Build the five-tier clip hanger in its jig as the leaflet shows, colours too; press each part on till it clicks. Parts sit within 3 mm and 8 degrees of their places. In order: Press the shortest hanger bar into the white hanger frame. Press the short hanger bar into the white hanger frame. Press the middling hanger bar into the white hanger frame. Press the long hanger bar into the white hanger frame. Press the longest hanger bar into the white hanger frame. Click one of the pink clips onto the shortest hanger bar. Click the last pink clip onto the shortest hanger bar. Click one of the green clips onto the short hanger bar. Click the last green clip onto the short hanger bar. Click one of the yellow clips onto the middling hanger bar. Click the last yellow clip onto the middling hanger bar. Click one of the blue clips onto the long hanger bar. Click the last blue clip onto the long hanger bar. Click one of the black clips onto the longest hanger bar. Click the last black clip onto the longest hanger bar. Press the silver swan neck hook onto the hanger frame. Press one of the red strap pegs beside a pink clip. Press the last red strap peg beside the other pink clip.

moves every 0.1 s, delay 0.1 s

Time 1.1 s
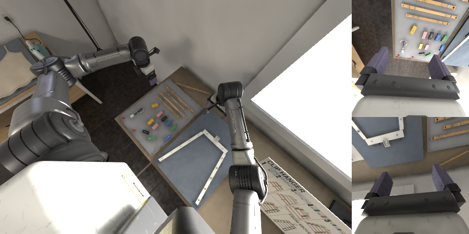C570 R554657318500600500431500573094e562621238 L462649362500600500569500428094e388601328 E547570

hold
E491500
E469499
E437498
E404498
E375497
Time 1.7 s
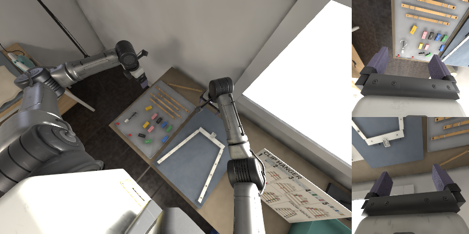C570 R543660324500600500425500566094e558624244 L447652359500600500575500434094e376604319 E536570

E357497
E351496
E358497
E377497
E407498
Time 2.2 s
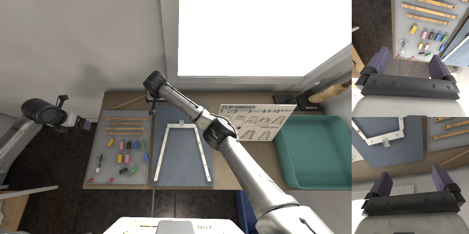C570 R479661329500600500400500501094e542625279 L383653293500600500600500499094e355605217 E490569

E443498
hold
hold
hold
hold
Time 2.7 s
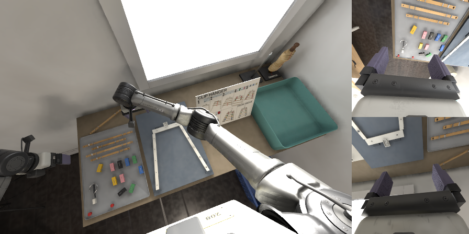C568 R453660316500600500405500469094e530624289 L374652251500600500595500531094e373604170 E482569

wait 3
B500504500
B500512500
B500522500
B499531500
B499539500
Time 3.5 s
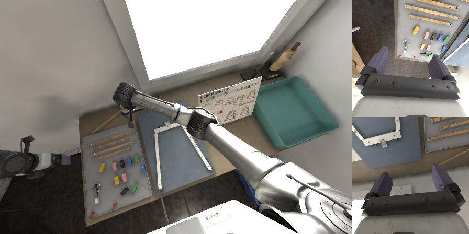C569 R447660316500600500405500469094e524624288 L367652252500600500595500531094e367604170 E482569

B500547499
B500553499
B499559499
B499564500
B499568500
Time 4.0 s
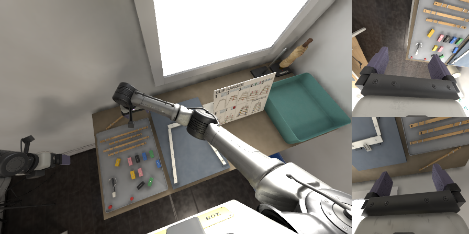C568 R439658314500600500405500469094e518622288 L360651249500600500595500531094e362602169 E482569

B499571499
B499573499
B499574499
B498572500
B498570500
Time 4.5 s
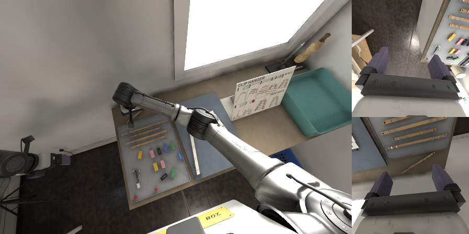C569 R442657316500600500405500469094e518621289 L363649252500600500595500531094e362601170 E482569

B499567500
B500564499
B499559499
B499552499
B499545500
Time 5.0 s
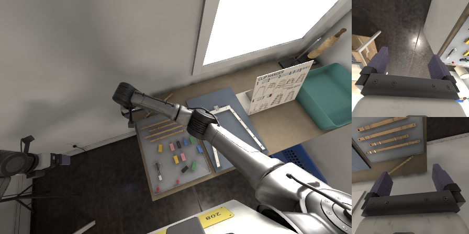C568 R441659316500600500404500471094e519623288 L361651253500600500596500529094e360603172 E482569

B499538500
B499530500
B500521500
B500511500
hold
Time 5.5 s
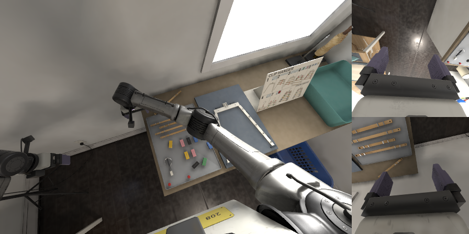C569 R445659318500600500405500469094e522623290 L366651253500600500595500531094e364603172 E482569

hold
hold
hold
hold
hold
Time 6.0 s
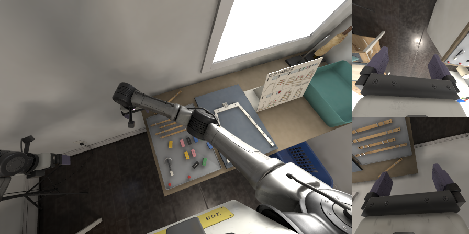C569 R446659318500600500405500469094e522623291 L367651254500600500595500531094e365603172 E482569

R504499501500496500460
R509497501500491500460
R518494503500484500460
R525492505500477500500
R531491506500472500460
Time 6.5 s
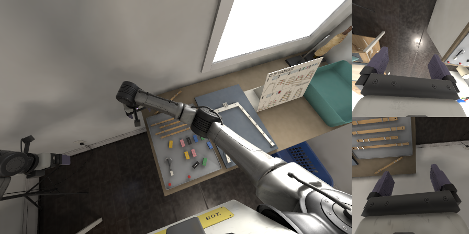C569 R453657319500600500414500449077e529624294 L367651254500600500595500531094e365603172 E482569

R533490506500469500460
R534490506500468500460
R533489506500468499467e535491517
R533489506500468499500e537482521
R534489507499468500500e538480520
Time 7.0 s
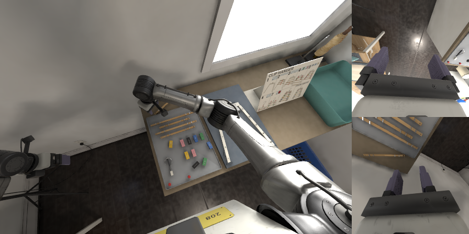C569 R472651322500600501461501408028e548620303 L367651254500600500595500531094e365603172 E482569

R534489507499468500500
R533490505499468500500
R532490505500469500500
R531490506500470500500
R527491505500475499500
